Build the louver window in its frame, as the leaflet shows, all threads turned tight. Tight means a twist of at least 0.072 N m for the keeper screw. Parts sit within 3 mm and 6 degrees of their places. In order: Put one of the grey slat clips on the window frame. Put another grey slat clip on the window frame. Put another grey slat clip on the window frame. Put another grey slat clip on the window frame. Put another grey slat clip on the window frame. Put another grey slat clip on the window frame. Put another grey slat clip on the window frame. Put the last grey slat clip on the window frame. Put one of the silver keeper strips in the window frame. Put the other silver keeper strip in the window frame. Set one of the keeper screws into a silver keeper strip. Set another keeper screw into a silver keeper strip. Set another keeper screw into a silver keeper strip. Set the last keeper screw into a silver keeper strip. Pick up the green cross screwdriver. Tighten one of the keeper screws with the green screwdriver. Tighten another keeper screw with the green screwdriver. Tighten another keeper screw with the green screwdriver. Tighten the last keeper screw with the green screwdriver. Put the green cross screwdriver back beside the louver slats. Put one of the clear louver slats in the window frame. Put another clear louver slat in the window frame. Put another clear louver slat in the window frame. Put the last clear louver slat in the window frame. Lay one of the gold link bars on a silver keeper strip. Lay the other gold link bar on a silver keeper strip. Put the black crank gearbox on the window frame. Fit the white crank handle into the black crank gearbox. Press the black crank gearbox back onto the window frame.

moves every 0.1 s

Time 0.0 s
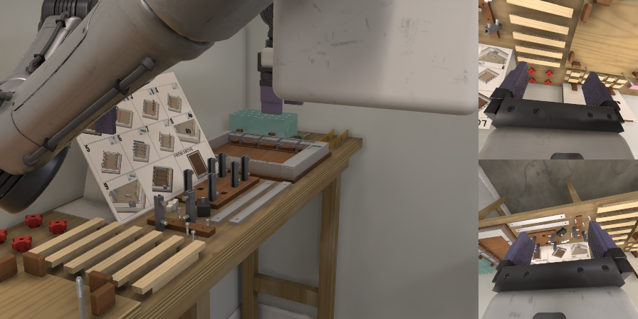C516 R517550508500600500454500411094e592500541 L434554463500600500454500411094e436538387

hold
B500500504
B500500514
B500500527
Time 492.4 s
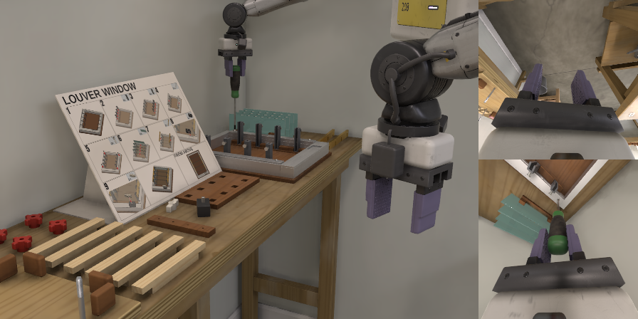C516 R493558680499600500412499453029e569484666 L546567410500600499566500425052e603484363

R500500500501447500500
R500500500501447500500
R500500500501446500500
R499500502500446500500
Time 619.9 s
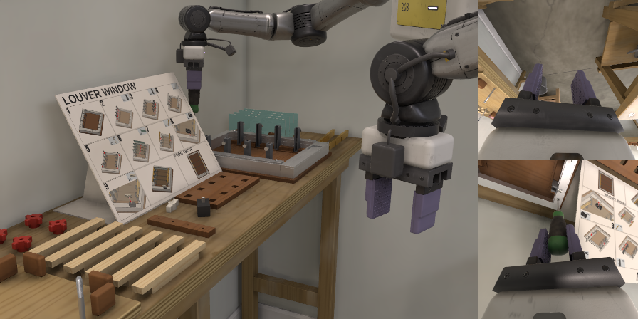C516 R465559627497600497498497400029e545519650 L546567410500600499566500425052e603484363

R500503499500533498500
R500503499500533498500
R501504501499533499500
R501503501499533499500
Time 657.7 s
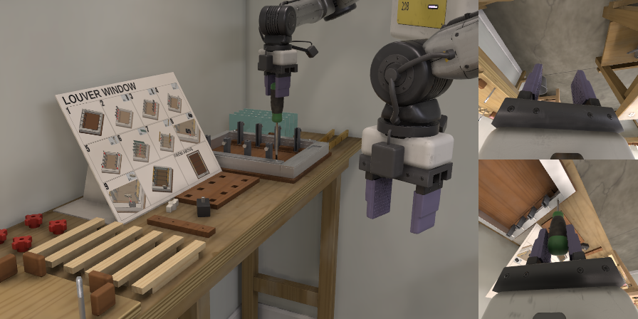C516 R520559596501600500558499419029e565501663 L546567410500600499566500425052e602484363

R501502499501502501500
R500502501500503500500
R499503501
hold
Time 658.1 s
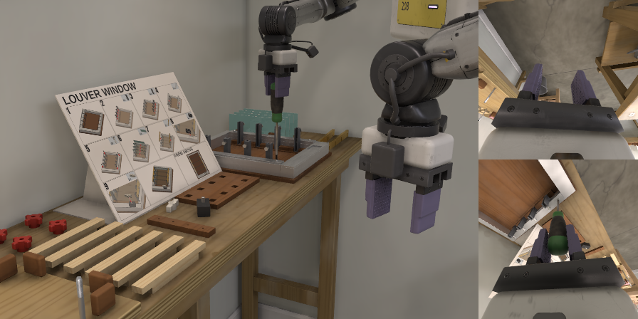C516 R520559597501600499556499417029e565501663 L546567410500600499566500425052e602484363

R501503499501501501500
hold
hold
hold
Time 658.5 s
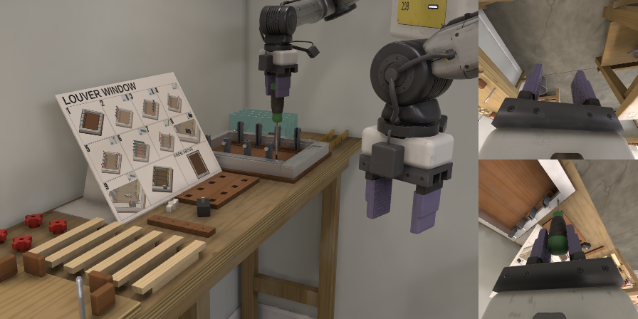C516 R520559596501600500555500417029e565501663 L546567410500600499566500425052e602484363

R500502500500503500500
R500502501500505500500
R500503501500505500500
R501503499501506501500
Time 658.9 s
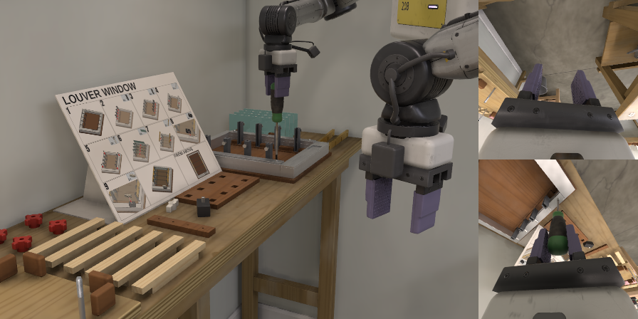C516 R520559596501600499550499414029e565501663 L546567410500600499566500425052e602484363

R501503499501506501500
R500503501500506500500
R500502500500506500500
R500503499501506500500
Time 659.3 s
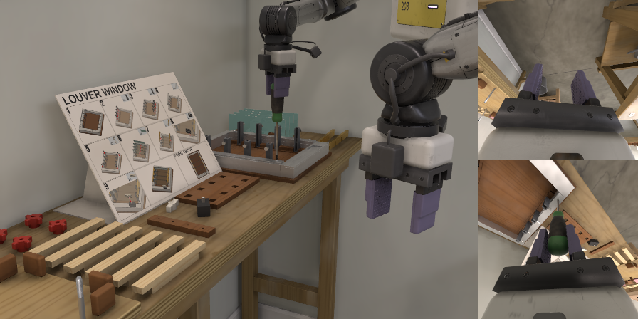C516 R520559596500600500542500409029e566501663 L546567410500600499566500425052e602484363

R500503499501505500500
R500503500500505500500
R501502500500506501500
R501502500500506501500
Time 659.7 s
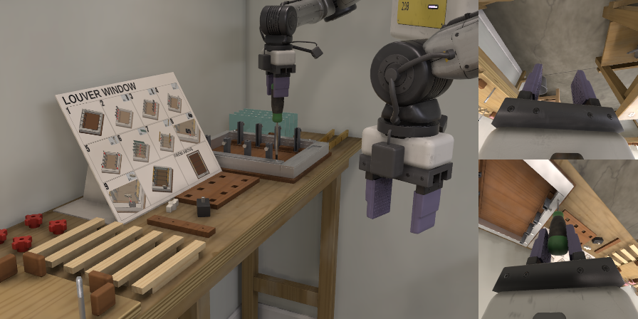C516 R520559596500600500535500406029e565502663 L546567410500600499566500425052e602484363

hold
hold
hold
R500503500500502500500
R500503500500505500500
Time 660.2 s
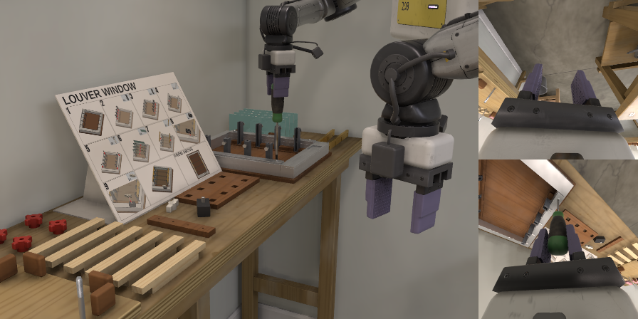C516 R520559596500600500532500405029e566502663 L546567410500600499566500425052e602484363

R500503500500506500500
R500502500500506500500
R500503500500506500500
R500503500500505500500
